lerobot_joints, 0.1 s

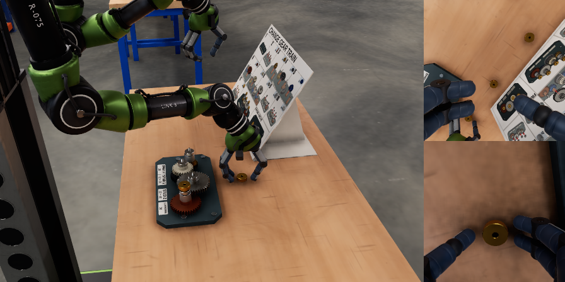R joints -27 1 79 -31 -51 -128, 489 -59 17, 1 0 -100, -98 19 0, 42, tips 0 -30 145, 12 29 146, -12 29 146. L joints -11 -11 132 -26 -89 -144, 419 203 251, 0 0 -100, 85 52 0, 38, tips 0 28 130, 12 -27 130, -12 -27 131. Torso joints 845. Base. Camera 327 -951 698, 8 84 -53, 99 -10 -2
{"right_j1.pos": -27.5, "right_j2.pos": 1.5, "right_j3.pos": 79.2, "right_j4.pos": -30.9, "right_j5.pos": -51.2, "right_j6.pos": -128.4, "right_grip.pos": 34, "right_thumb_x.pos": 0.0, "right_thumb_y.pos": -30.3, "right_thumb_z.pos": 144.9, "right_index_x.pos": 11.5, "right_index_y.pos": 29.2, "right_index_z.pos": 146.3, "right_middle_x.pos": -11.5, "right_middle_y.pos": 29.2, "right_middle_z.pos": 146.3, "left_j1.pos": -11.3, "left_j2.pos": -10.5, "left_j3.pos": 131.5, "left_j4.pos": -25.8, "left_j5.pos": -89.3, "left_j6.pos": -144.5, "left_grip.pos": 30, "left_thumb_x.pos": 0.0, "left_thumb_y.pos": 27.9, "left_thumb_z.pos": 129.7, "left_index_x.pos": 11.5, "left_index_y.pos": -26.7, "left_index_z.pos": 130.4, "left_middle_x.pos": -11.5, "left_middle_y.pos": -26.9, "left_middle_z.pos": 130.8, "t1.pos": 844.9, "forward.pos": 0.0, "left.pos": 0.0, "turn_left.pos": 0.0}

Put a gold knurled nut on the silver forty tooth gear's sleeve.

{"right_j1.pos": -27.4, "right_j2.pos": 1.5, "right_j3.pos": 79.0, "right_j4.pos": -30.9, "right_j5.pos": -51.0, "right_j6.pos": -128.3, "right_grip.pos": 31, "right_thumb_x.pos": 0.0, "right_thumb_y.pos": -27.3, "right_thumb_z.pos": 144.9, "right_index_x.pos": 11.5, "right_index_y.pos": 25.4, "right_index_z.pos": 146.2, "right_middle_x.pos": -11.5, "right_middle_y.pos": 26.3, "right_middle_z.pos": 146.2, "left_j1.pos": -11.3, "left_j2.pos": -10.5, "left_j3.pos": 131.5, "left_j4.pos": -25.8, "left_j5.pos": -89.3, "left_j6.pos": -144.5, "left_grip.pos": 30, "left_thumb_x.pos": 0.0, "left_thumb_y.pos": 27.6, "left_thumb_z.pos": 129.9, "left_index_x.pos": 11.5, "left_index_y.pos": -26.8, "left_index_z.pos": 130.3, "left_middle_x.pos": -11.5, "left_middle_y.pos": -26.9, "left_middle_z.pos": 130.6, "t1.pos": 844.9, "forward.pos": 0.0, "left.pos": 0.0, "turn_left.pos": 0.0}
